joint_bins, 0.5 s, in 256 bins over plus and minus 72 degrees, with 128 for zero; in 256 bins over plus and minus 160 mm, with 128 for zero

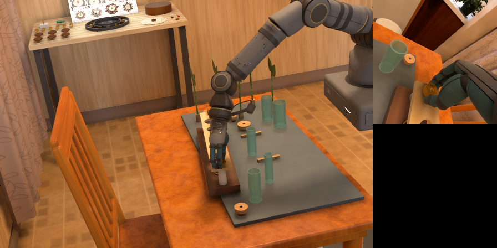R joints -22 57 -11 73 62 38 -88, 583 230 110, 0 0 -100, 50 86 0, 18, tips 9 22 104, 16 53 105, 3 52 105. Torso joints 577. Base. Camera 752 1483 845, -6 -90 -43, -99 12 -11

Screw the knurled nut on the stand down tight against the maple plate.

125 124 127 135 132 117 136 12 129 128 127 128 128 128 128 128 128 128 128 128 128
